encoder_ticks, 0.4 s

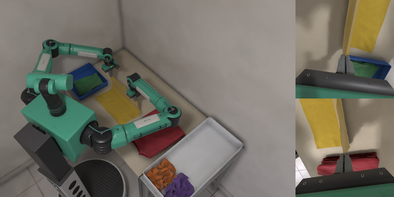R joints 84 35 -91 106 -97 87 0, 548 -115 178, 0 0 -100, 95 -31 0, 2. L joints 96 34 -108 89 -85 75 126, 647 179 176, 0 0 -100, -95 31 0, 2. Torso joints 709. Base. Camera -297 -754 1543, 52 33 -79, 53 -85 0
2998,2441,1012,3258,946,3036,2048,2,3136,2431,823,3056,1081,2905,3479,2,709,0,0,2048

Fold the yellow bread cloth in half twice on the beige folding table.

2997,2442,1011,3262,944,3036,2052,5,3135,2433,821,3061,1078,2903,3483,0,709,0,0,2048
